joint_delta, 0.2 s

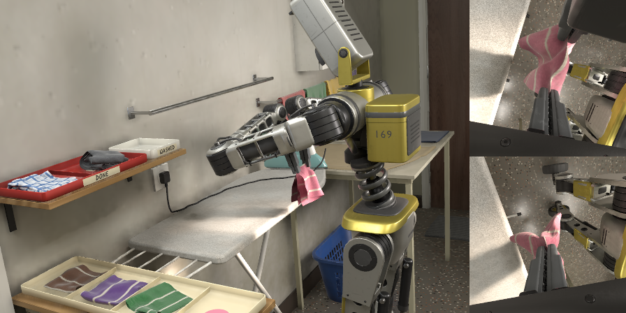R joints 64 52 -65 131 96 -95 -18, 282 -139 1027, -22 20 -96, -97 -9 20, 2. L joints 71 14 -76 116 85 -91 17, 280 -53 1032, -16 -25 -96, -97 -13 20, 2. Torso joints 490. Base. Camera -522 1469 1513, 55 -80 -24, -83 -54 -10

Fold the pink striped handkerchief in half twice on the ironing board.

R495509502515501508531498 L498499500497512497474498 B500500500
